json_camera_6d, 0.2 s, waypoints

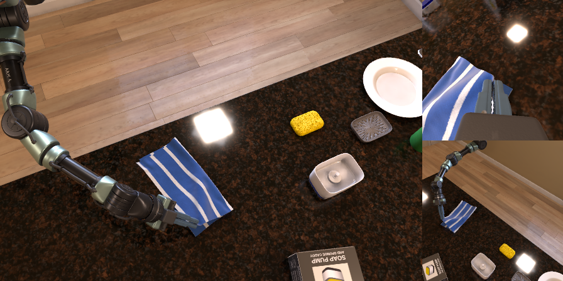R -50 231 962, 66 38 64, -38 91 -14, 2. Camera 1941, 7 -44 -89
{"arm": {"position": [-0.050, 0.231, 0.962], "rotation": [0.641, 0.153, -0.752, -0.384, 0.912, -0.141], "gripper": 0.002}}

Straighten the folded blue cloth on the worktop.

{"arm": {"position": [-0.050, 0.248, 0.979], "rotation": [0.648, 0.156, -0.745, -0.387, 0.911, -0.145], "gripper": 0.003}}
